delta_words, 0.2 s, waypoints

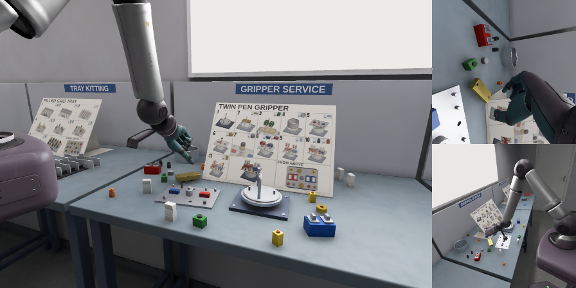R -91 222 736, 58 79 19, -31 0 95, 28, tips 15 17 124, 16 75 125, 6 44 74, -9 41 66, -21 39 60. Base. Camera 311, 0 23 97, 100 -1 0

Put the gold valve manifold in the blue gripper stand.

R left 12 down 23 away 11 tipaway 2 ccw 2 tipright 6 close 5t500502500i500499500m499500500r499500500l500500500 B500500500
